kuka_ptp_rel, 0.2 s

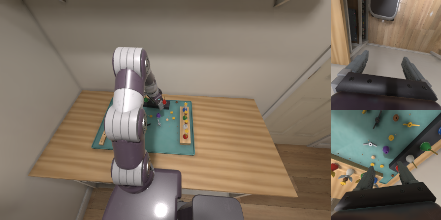R joints 89 27 20 99 -20 27 65, 32 -617 945, -15 -15 -98, 69 -72 1, 64. L joints -16 7 18 101 0 54 16, 404 88 1075, 0 0 -100, 0 100 0, 94. Torso joints 721. Base. Head -86 52. Camera -54 -77 1590, 4 -61 -79, -100 -7 0

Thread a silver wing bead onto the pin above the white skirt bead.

R: PTP_REL {A1 0.21, A2 -2.46, A3 2.78, A4 2.57, A5 -3.44, A6 -1.49, A7 10.37}
